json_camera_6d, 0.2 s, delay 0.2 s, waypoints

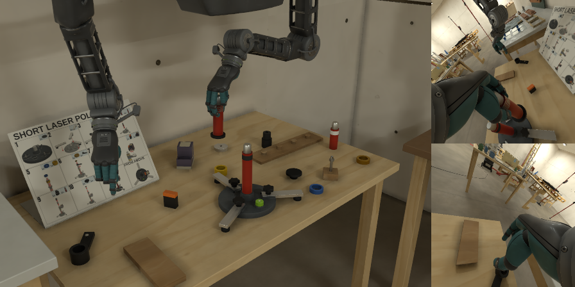R -259 103 1189, 2 90 43, 9 42 -90, 29, tips 15 16 124, 15 77 126, 6 43 74, -10 40 66. L 8 -102 1428, 2 91 42, 50 -37 78, 24, tips 15 -26 124, 24 -65 125, 7 -64 126, -10 -43 56. Base. Camera 805, -2 -91 -42
{"right": {"position": [-0.259, 0.103, 1.189], "rotation": [0.996, -0.058, 0.071, 0.089, 0.424, -0.901], "gripper": 0.029, "thumb": [0.015, 0.016, 0.124], "index": [0.015, 0.077, 0.126], "middle": [0.006, 0.043, 0.074], "ring": [-0.010, 0.040, 0.066]}, "left": {"position": [0.008, -0.102, 1.428], "rotation": [-0.864, -0.199, 0.463, 0.504, -0.371, 0.780], "gripper": 0.024, "thumb": [0.015, -0.026, 0.124], "index": [0.024, -0.065, 0.125], "middle": [0.007, -0.064, 0.126], "ring": [-0.010, -0.043, 0.056]}, "base": [0.000, 0.000, 0.000]}

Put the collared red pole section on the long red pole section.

{"right": {"position": [-0.258, 0.104, 1.189], "rotation": [0.996, -0.058, 0.070, 0.089, 0.424, -0.901], "gripper": 0.029, "thumb": [0.015, 0.016, 0.124], "index": [0.015, 0.077, 0.125], "middle": [0.006, 0.043, 0.074], "ring": [-0.010, 0.040, 0.065]}, "left": {"position": [0.067, -0.101, 1.378], "rotation": [-0.889, -0.178, 0.422, 0.458, -0.388, 0.800], "gripper": 0.009, "thumb": [0.017, -0.046, 0.118], "index": [0.022, -0.056, 0.122], "middle": [0.006, -0.054, 0.122], "ring": [-0.010, -0.043, 0.056]}, "base": [0.000, 0.000, 0.000]}
